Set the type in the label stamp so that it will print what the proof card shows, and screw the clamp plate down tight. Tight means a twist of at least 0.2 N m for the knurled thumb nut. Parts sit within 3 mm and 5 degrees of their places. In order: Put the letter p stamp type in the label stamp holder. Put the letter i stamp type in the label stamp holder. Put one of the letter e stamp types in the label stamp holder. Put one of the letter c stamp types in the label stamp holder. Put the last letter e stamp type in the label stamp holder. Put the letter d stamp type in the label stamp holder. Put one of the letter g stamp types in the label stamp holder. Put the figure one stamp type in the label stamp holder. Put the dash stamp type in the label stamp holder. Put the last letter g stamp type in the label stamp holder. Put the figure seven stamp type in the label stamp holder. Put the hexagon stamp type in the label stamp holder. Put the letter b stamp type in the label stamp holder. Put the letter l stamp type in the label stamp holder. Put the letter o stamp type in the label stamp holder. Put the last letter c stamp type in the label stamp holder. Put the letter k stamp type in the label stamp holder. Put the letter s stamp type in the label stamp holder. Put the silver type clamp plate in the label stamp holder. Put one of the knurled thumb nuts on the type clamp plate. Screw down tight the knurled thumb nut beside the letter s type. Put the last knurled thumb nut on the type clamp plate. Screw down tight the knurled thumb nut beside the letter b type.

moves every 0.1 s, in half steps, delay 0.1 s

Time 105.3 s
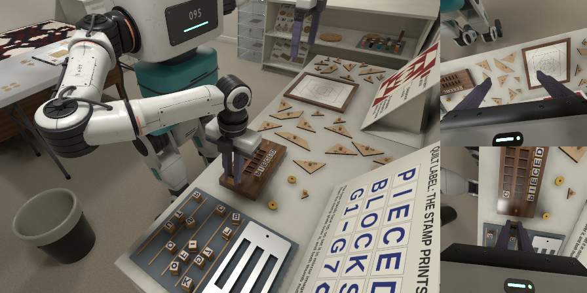C542 R509633367504600499583496444018e440561336 L572589482500600502563499578128e565545551

R519498577503498500500
R517500566
R515502555
R510504538
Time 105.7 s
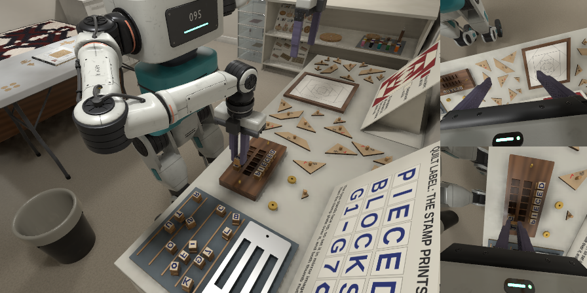C542 R514633384504600499583496445018e452562340 L572589482500600501563499578128e565545551

R504506525
R501510513
R500516503
R500518500
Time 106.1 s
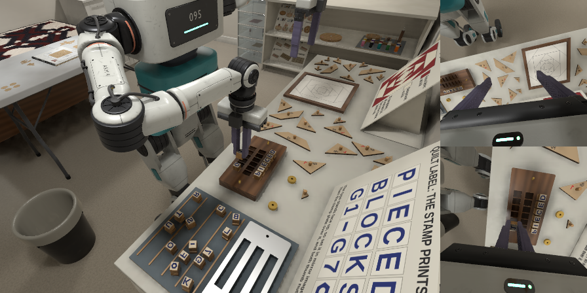C542 R515635391504600500583496445018e457564342 L572589482500600501563499578128e565545551

R500520500
R500520500
R500518500
R500512500
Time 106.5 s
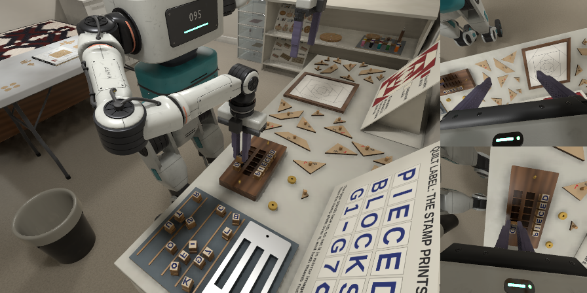C542 R515639391504600500583496445018e457566342 L572589482500600501563499578128e565545551

R500508500
hold
hold
hold
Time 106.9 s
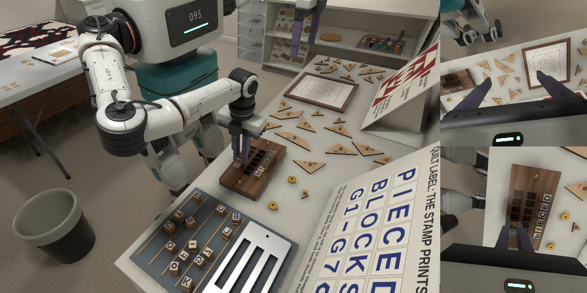C542 R515641391504600500583496445018e457567342 L572589482500600501563499578128e565545551

R501502498
R503504500
R500504500
R500502500
hold
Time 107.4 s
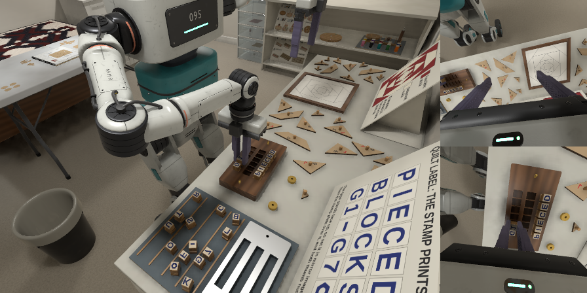C542 R515642391504600500583496445018e457567342 L572589482500600501563499578128e565545551

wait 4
R497500500
hold
hold
hold
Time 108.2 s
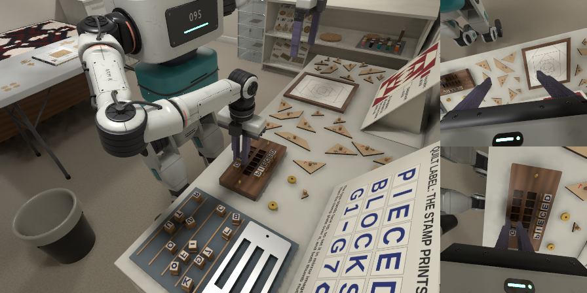C542 R515642391504600500583496445018e456567342 L572589482500600501563499578128e565545551

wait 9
R502500501
hold
hold
hold
R501500498
hold
R501502498
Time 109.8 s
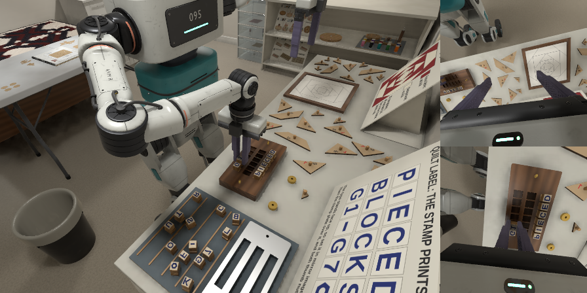C542 R515642391504600500583496445018e457567342 L572589482500600501563499578128e565545551

R500504497
R498508499
R500508500
R500512500
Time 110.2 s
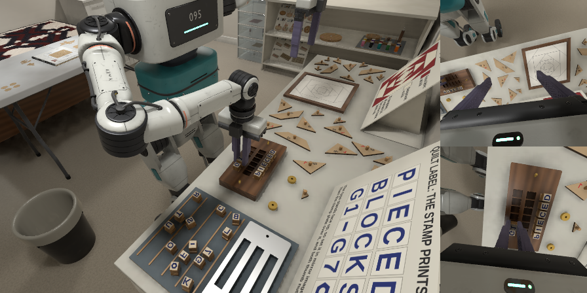C542 R515642390505600500583496445018e456568342 L572589482500600501563499578128e565545551

R500514500500498500500
hold
hold
R499508502
